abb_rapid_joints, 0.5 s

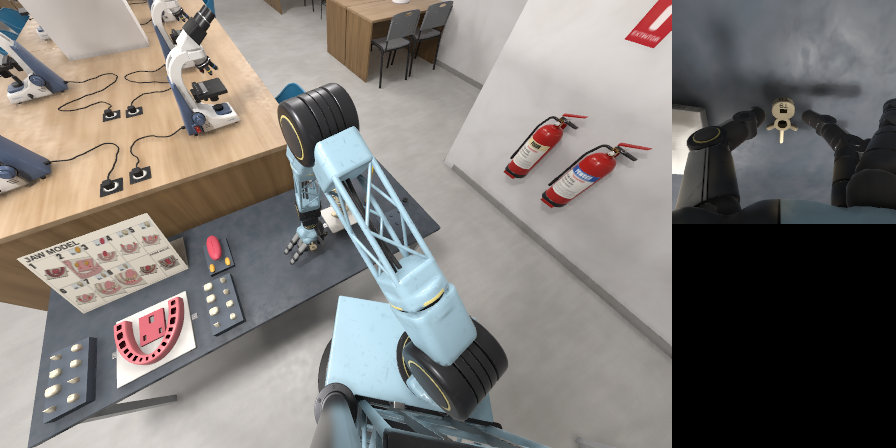R joints -45 55 -3 111 15 15 -106, 485 406 41, -3 2 -100, -70 71 3, 49, tips 0 -37 176, 30 125 157, 0 35 178, -30 123 158. Torso joints 580. Camera 9 215 998, 54 9 -84, 16 -99 0
MoveAbsJ [-45.2,54.7,-2.8,110.8,15.4,15.4,-106.1], vmax, fine, tool0;
g_MoveTo 49.1;
Set_thumb [0.0,-37.3,175.7];
Set_index [30.3,124.5,156.9];
Set_middle [0.0,35.1,178.1];
Set_ring [-30.3,123.4,158.3];
Set_torso [580.2];

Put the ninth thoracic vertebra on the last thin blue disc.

MoveAbsJ [-44.9,56.3,-2.7,110.2,18.1,14.3,-109.1], vmax, fine, tool0;
g_MoveTo 49.5;
Set_thumb [0.0,-38.2,175.6];
Set_index [30.3,124.1,157.1];
Set_middle [0.0,34.8,178.2];
Set_ring [-30.3,125.5,155.9];
